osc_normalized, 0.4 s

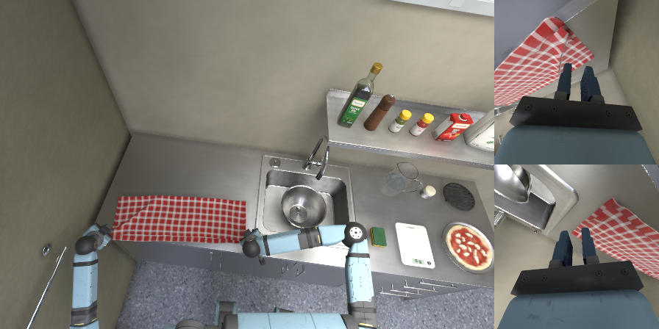R 492 105 1009, 57 -5 -82, -57 70 -44, 19. L 419 761 1013, 61 9 -79, 45 78 44, 19. Camera 91 201 2255, 53 -2 -85, 11 -99 9

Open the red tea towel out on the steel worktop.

[0.093, 0.090, -0.070, -0.061, 0.034, 0.195, 0.60, 0.118, -0.127, -0.073, 0.099, 0.064, -0.209, 0.60]
